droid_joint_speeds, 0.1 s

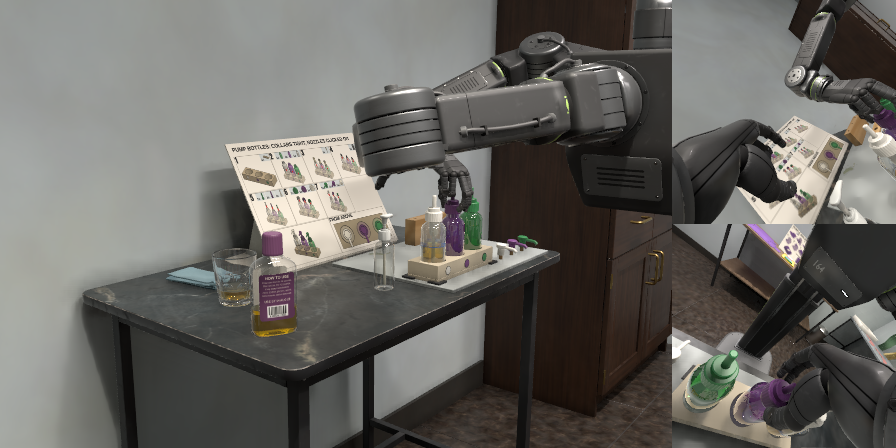R joints 108 17 -124 83 147 -81 -120, 440 -57 147, 0 0 -100, -97 26 0, 38, tips 13 13 104, 20 65 106, 5 64 105, -8 34 56, -18 33 50. L joints 76 77 -90 134 10 -16 71, 475 141 222, 48 -43 -77, -57 52 -64, 25, tips 6 -21 104, 17 -79 105, 5 -37 53, -9 -36 47, -18 -35 42. Torso joints 652. Base. Camera -310 1153 397, 65 -73 -20, -75 -66 -1

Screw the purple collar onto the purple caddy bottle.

[0.00, 0.00, 0.00, 0.00, 0.00, 0.00, 0.00, 0.63, 0.001, -0.018, 0.001, 0.000, -0.034, 0.000, 0.000, -0.025, 0.000, 0.000, 0.000, 0.000, 0.000, 0.000, 0.000, 0.00, 0.00, 0.00, 0.00, 0.00, 0.00, 0.00, 0.69, 0.000, 0.000, 0.000, 0.000, 0.000, 0.000, 0.000, 0.000, 0.000, 0.000, 0.000, 0.000, 0.000, 0.000, 0.000, 0.000, 0.000, 0.000, 0.00]
